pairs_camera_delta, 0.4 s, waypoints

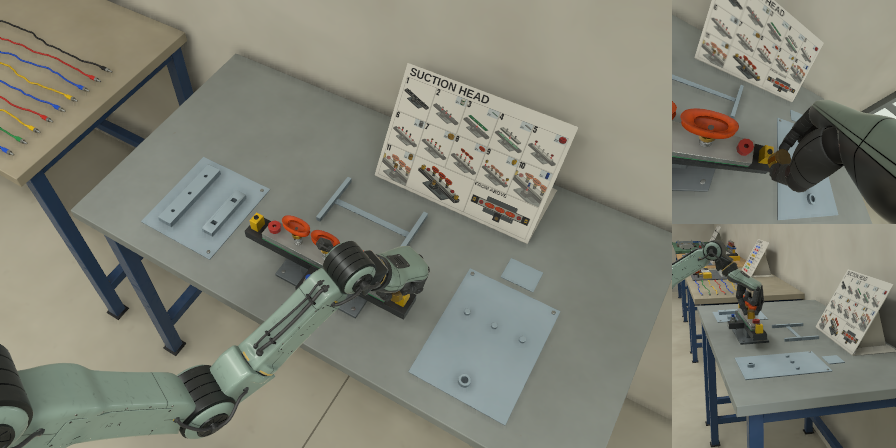R 122 132 1342, 5 58 81, 81 -49 31, 11, tips 21 36 148, 21 77 150, 8 54 76, -14 52 67. Base. Camera 1326, -4 -59 -81

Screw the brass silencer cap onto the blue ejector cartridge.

position x=-149 y=-20 z=+35 rotation rx=-0.1 ry=+5.7 rz=+9.2 grip=-11 thumb thumb_x=+1 thumb_y=+17 thumb_z=-5 index index_x=+2 index_y=-17 index_z=-5 middle middle_x=+0 middle_y=+0 middle_z=+0 ring ring_x=+0 ring_y=+0 ring_z=+0 | base forward=+0 left=+0 turn_left=+0.0
